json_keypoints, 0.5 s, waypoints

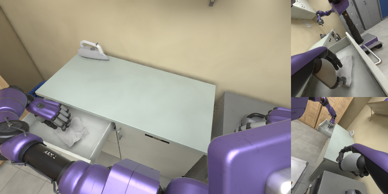R 528 -151 1104, 1 6 -100, 25 97 6, 0, tips 57 137 165, 50 192 212, 10 71 112, -17 65 103, -38 65 95. L 335 1006 790, 1 -20 -98, -17 97 -20, 51, tips 26 -44 218, 37 -120 219, 7 -120 219, -22 -121 213, -48 -124 191. Camera 6 308 1807, 62 18 -77, 34 -94 6
{"right": {"points": [527.0, -157.4, 1223.7, 525.7, -160.4, 1103.4, 530.8, -141.1, 1104.5], "thumb": [57.0, 136.5, 165.4], "index": [50.2, 192.0, 212.2], "middle": [9.6, 70.5, 111.6], "ring": [-17.1, 65.4, 102.9], "little": [-38.3, 65.5, 95.3]}, "left": {"points": [334.7, 1029.4, 907.2, 329.5, 1039.7, 782.6, 341.4, 971.5, 796.5], "thumb": [26.3, -43.6, 217.6], "index": [36.7, -120.3, 219.3], "middle": [7.2, -120.4, 219.4], "ring": [-22.1, -121.1, 212.7], "little": [-48.1, -124.2, 191.0]}}

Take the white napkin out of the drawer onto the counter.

{"right": {"points": [526.7, -157.3, 1223.7, 525.8, -160.2, 1103.3, 530.8, -140.9, 1104.5], "thumb": [56.9, 136.5, 165.3], "index": [50.1, 191.5, 212.9], "middle": [9.6, 70.6, 111.6], "ring": [-17.2, 65.6, 102.9], "little": [-38.1, 65.5, 95.2]}, "left": {"points": [323.6, 1043.6, 913.7, 313.1, 1074.6, 793.0, 335.1, 1007.9, 794.4], "thumb": [26.2, -44.0, 217.6], "middle": [7.2, -119.7, 219.3], "ring": [-22.0, -120.2, 213.1], "little": [-48.2, -124.3, 190.6]}}
